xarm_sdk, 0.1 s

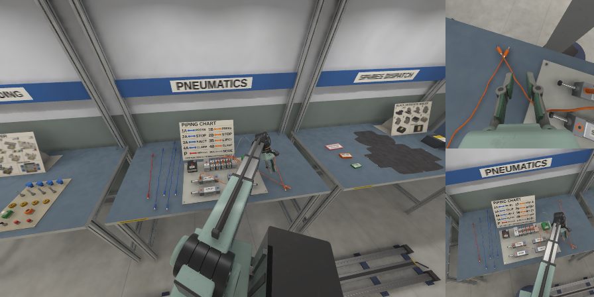R -164 -629 104, -45 45 -77, 70 71 0, 25. Base. Camera -22 88 852, 20 -74 -65, -96 -27 0
arm.set_servo_cartesian([-163.5, -629.0, 104.2, 179.8, -39.3, 135.3])
arm.set_gripper_position(217)
base.move(0.0, 0.0, 0.0)

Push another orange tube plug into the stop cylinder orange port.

arm.set_servo_cartesian([-201.2, -628.0, 83.2, 180.0, -48.8, 150.7])
